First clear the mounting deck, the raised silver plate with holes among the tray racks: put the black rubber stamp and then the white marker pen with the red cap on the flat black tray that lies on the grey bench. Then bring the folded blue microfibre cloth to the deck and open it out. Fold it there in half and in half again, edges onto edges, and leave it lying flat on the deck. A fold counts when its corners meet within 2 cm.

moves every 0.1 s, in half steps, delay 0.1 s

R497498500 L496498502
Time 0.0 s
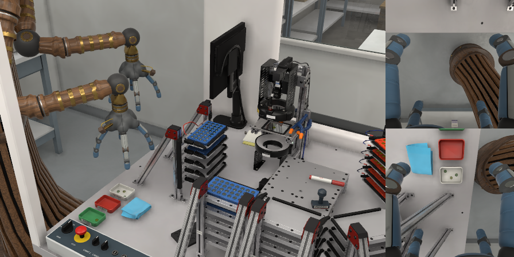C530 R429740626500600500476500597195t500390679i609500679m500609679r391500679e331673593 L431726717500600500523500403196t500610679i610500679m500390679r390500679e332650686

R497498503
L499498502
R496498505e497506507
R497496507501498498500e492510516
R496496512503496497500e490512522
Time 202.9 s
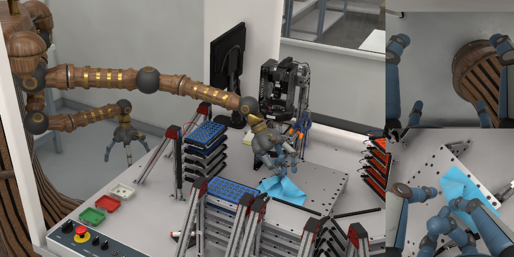C530 R583752602547580463429559538002t500453679i510500679m500474614r490500679e452682665 L414819736500600500523500403196t500610679i610500679m500390679r390500679e326738680

R506526521507500495500
R503524518505500497500
R501522514
R501520514501500498500i487500492
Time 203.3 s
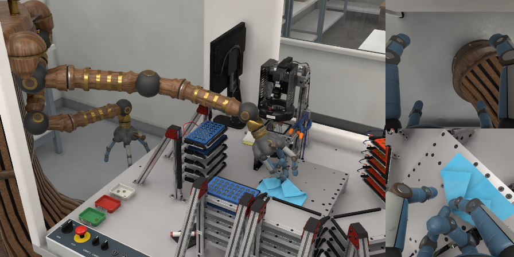C530 R586759607550580468431560541002t500453679i510500678m500474614r489500679e452685664 L414819736500600500523500403196t500610679i610500679m500390679r390500679e326738680

R499510507501500498500
hold
hold
hold
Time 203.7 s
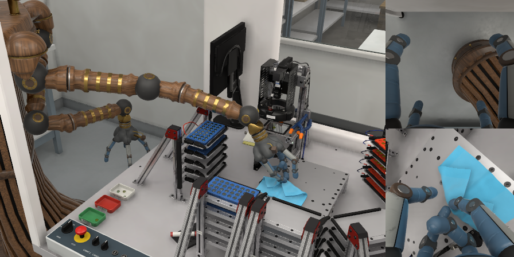C530 R587762608551580468432560542002t500453679i510500678m500474614r489500679e452688662 L414819736500600500523500403196t500610679i610500679m500390679r390500679e326738680

hold
hold
hold
hold
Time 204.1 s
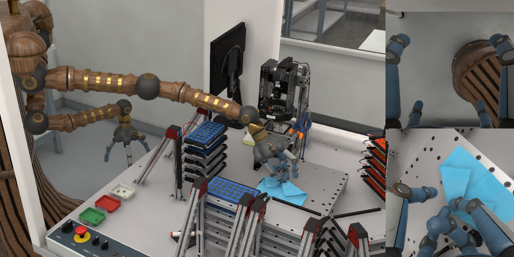C530 R587762609551580468432560542002t500453679i510500678m500474614r489500679e452688662 L414819736500600500523500403196t500610679i610500679m500390679r390500679e326738680

Ri501500499r499500499
Ri506500501r494500501
Ri506500501r494500501
Ri506500501r494500501
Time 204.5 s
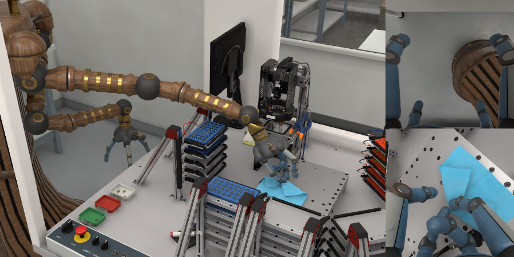C530 R587762609551580468432560542002t500453679i513500678m500474614r486500679e452688662 L414819736500600500523500403196t500610679i610500679m500390679r390500679e326738680

Ri506500501r494500501
Ri506500500r494500500
Ri506500500r494500500
Ri506500500r495500500
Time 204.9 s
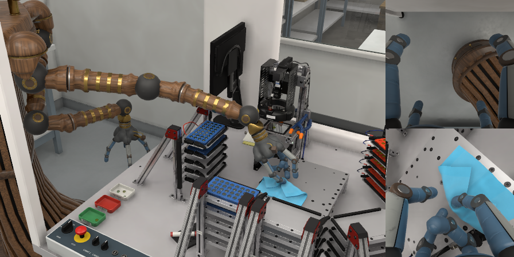C530 R587762609551580468432560542002t500453679i519500679m500474614r480500679e452688662 L414819736500600500523500403196t500610679i610500679m500390679r390500679e326738680

Ri506500500
Ri506500500r498500500
Ri506500500
Ri506500500
